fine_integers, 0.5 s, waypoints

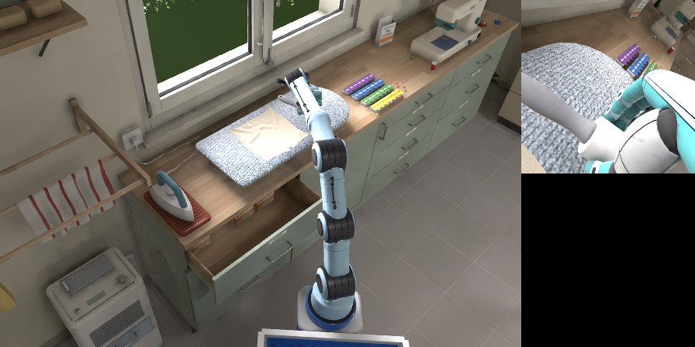R 1010 128 357, -1 -1 -100, 85 -52 0, 45, tips 19 22 148, 24 85 149, 4 84 149, -15 83 145, -33 105 130. Camera -707 245 1715, 69 3 -72, 6 -100 1
101023,12809,35726,27403,15307,-119,4479,1934,2192,14776,2419,8474,14909,433,8429,14906,-1466,8344,14472,-3267,10489,13037

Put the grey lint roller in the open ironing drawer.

91722,18482,35849,23767,20724,-329,2999,1835,5992,13677,2389,6300,14292,485,7293,14577,-1474,7765,14308,-3254,10567,12978
